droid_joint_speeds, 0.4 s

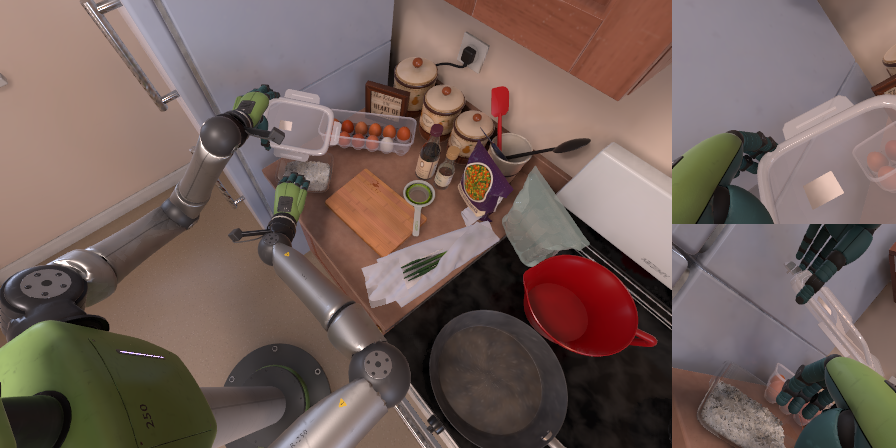R joints 83 3 -104 93 4 -48 93, 542 244 103, 42 39 -82, 60 55 58, 48, tips 15 15 124, 21 78 125, 4 78 125, -12 80 122, -27 82 109. L joints 46 29 -15 112 -5 -107 39, 602 363 244, 32 25 -92, -72 -57 -40, 96, tips 15 17 121, 21 -114 120, 4 -110 123, -12 -107 121, -28 -105 102. Camera 368 -218 830, 25 38 -89, 75 -66 -8

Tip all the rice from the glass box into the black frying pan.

[-0.17, -0.27, 0.16, -0.55, 0.13, 0.21, -0.31, 0.48, 0.000, 0.000, 0.000, 0.000, 0.000, 0.000, 0.000, 0.003, 0.000, 0.000, 0.000, 0.000, 0.000, 0.000, 0.000, 0.01, 0.00, 0.00, 0.01, 0.00, 0.00, -0.01, 0.00, 0.000, 0.000, 0.000, 0.000, 0.000, 0.000, 0.000, 0.000, 0.000, 0.000, 0.000, 0.000, 0.000, 0.000, 0.000]
